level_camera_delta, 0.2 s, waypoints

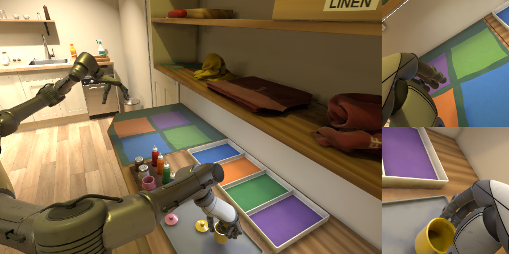R 115 620 457, 0 100 0, 96 0 -28, 42, tips 14 20 134, 26 80 135, 6 77 135, -11 47 60. L -397 396 1068, 0 100 0, -78 0 -63, 104, tips 9 10 133, 25 -112 135, 7 -113 135, -11 -113 131. Base. Camera 699, 1 46 89, 100 -2 0

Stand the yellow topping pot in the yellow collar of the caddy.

R477477512500500500485t501524494i499486497m500490497r500500500 L500500500500500500500
